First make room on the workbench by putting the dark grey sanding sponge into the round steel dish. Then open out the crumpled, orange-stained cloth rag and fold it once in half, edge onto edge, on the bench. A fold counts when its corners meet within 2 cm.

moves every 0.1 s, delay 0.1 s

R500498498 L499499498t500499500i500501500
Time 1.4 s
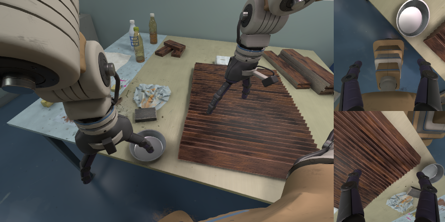C546 R547580335500600500412500453126t500426646i500574647e591491306 L471583288500600500588500547126t500575646i500426647e427502258

L491496498501503500500t500497501i500505502e494495496
L478493497502508500500t500491503i500514504e484485487
L466489495503512500500t500495502i500508503e474481481
L458486494504514500500t500482504i500527505
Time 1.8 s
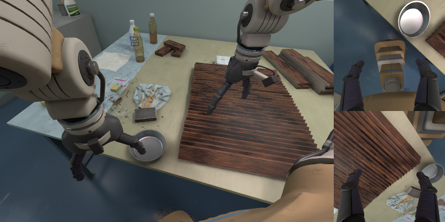C546 R547580335500600500412500453126t500426646i500574647e591491306 L465582288500600502592499540119t500569648i500434649e423499256

R499499499 L455485495505515500500t500500498i500497497
L455486495504516501500
L454485495504516501500t500505496i500488495
L455485495504516501500t500498500i500500499
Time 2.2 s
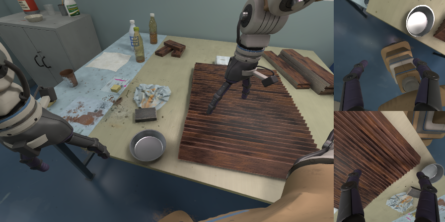C546 R547581336500600500412500453126t500426646i500574647e591491307 L445576287501600509598497517113t500566647i500437648e407494245

L455486495504516501500t500485502i500522502
L454485495504516501500t500493500i500507501
L454485495504516501500t500485500i500518501
L455486495505516501500t500503498i500493497
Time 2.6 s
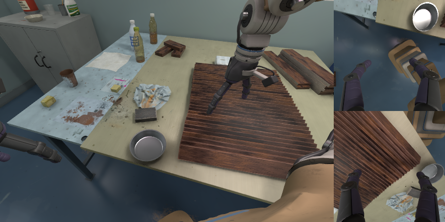C546 R547581336500600500412500453126t500426646i500574647e591492307 L425570286503599515600498493092t500556648i500448649e393492232

L459487495504514501500t500504499i500498498e484500473
L465488495503512501500i500491498
L478492497502508501500i500495499
L490496498
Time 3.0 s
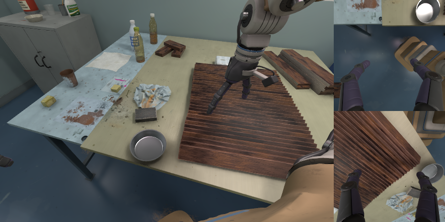C546 R547581336500600500412500453126t500426646i500574647e591492307 L409565285507598520596499473097t500558646i500445647e385493220

hold
hold
hold
hold
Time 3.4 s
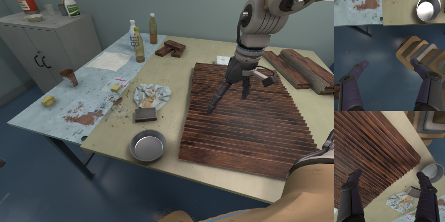C546 R547581336500600500412500453126t500426646i500574647e591492307 L408564284506598520596499471099t500558646i500442647e384493219

hold
L500498498
hold
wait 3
R502498499500500501500
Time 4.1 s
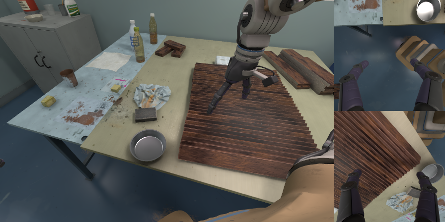C546 R547581336500600500412500453126t500426646i500574647e591492307 L408564284506598520596500471100t500558646i500442647e384493218

R504498500499501503500
R505497500499502505500
R507497500498502506500
R508498500497502508500e519511494
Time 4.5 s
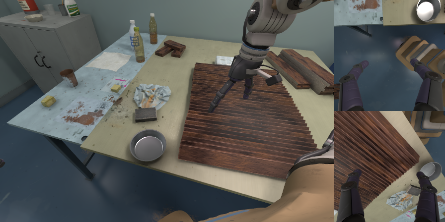C546 R549580336494600498411494454126t500426646i500574647e595493306 L408564284506598520596500471100t500558646i500442647e384493218

R508499500497502510500e523514493
R508500499496502513500e526520493
R506502497495501515500e528526493
R502504496495499518500e528533494
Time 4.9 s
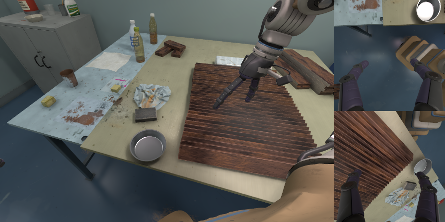C546 R551580336476597493413476458126t500426646i500574647e606500302 L408564284506598520596499471100t500558646i500442647e384493218

R496506495495498520500e525538496
R490507493495496522500
R482507490495493524500
R474507488495489526500
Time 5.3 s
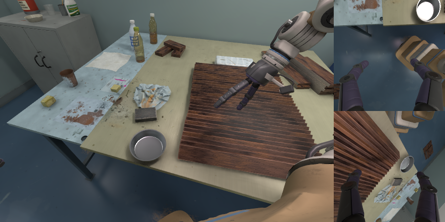C546 R548583334447584484428446457126t500426646i500574647e618518300 L408564284506598520596499471100t500558646i500442647e384493218

R465506486495486528500e500553513
R458503483496484528500e491557517
R450500482497482529500e480558523
R446497484498482526500e469551527 L500499498
